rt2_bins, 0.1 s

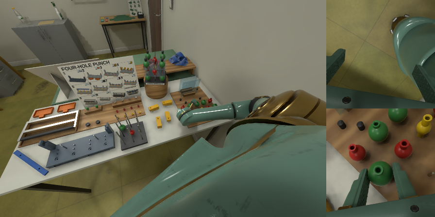R 356 -441 823, 36 -57 -74, -84 -54 0, 37. L 97 335 749, 0 0 -100, 0 -100 0, 110. Base. Head -38 51. Camera 109 -47 1418, 49 -39 -78, -62 -79 0

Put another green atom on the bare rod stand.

0 130 135 142 128 128 132 194 128 128 128 128 128 128 0 128 128 128 128 128
